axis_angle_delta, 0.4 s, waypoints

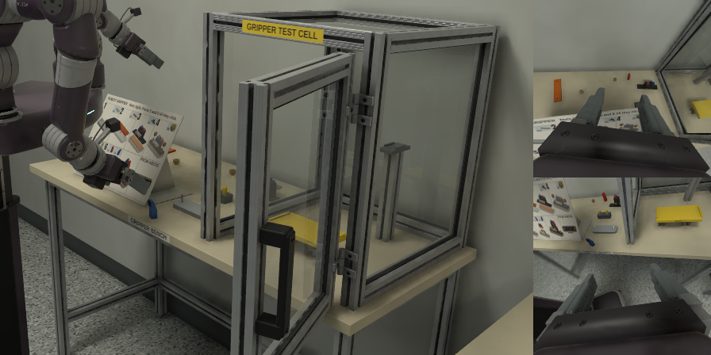R 304 -69 235, 20 77 -61, 97 -25 0, 94. L 130 523 418, 56 54 -62, 70 -72 1, 60. Base. Camera 899 -1313 711, -20 93 -32, 97 23 4

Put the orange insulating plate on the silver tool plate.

right position: -0.1 0.0 0.0; rotation: 0.98 0.21 0.07 0.1
left position: -0.1 0.0 0.0
base: -4.6 10.0 -0.3
